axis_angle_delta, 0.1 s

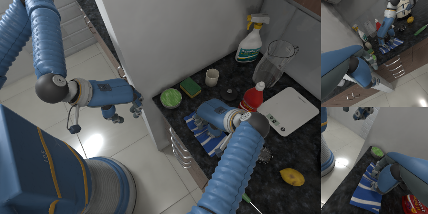R 768 -228 25, 1 0 -100, 0 100 0, 24, tips 27 54 197, 41 102 199, 11 105 199, -19 67 92. L 499 -46 162, -1 0 -100, -100 0 1, 36, tips 26 -43 198, 42 -105 200, 11 -106 199, -18 -65 107. Camera 488 -458 865, 17 46 -87, 85 -52 -10

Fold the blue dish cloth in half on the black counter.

right position: -0.1 -0.1 -0.5; rotation: -0.94 0.16 0.30 0.3; gripper: 2.9; thumb: 0.0 -0.3 0.1; index: 0.0 0.2 0.0; middle: 0.0 0.0 0.0; ring: 0.0 -0.1 0.6
left position: 0.0 0.0 0.0; gripper: 3.6; thumb: 0.0 0.0 0.0; middle: 0.0 0.0 0.1; ring: 0.0 0.0 0.0
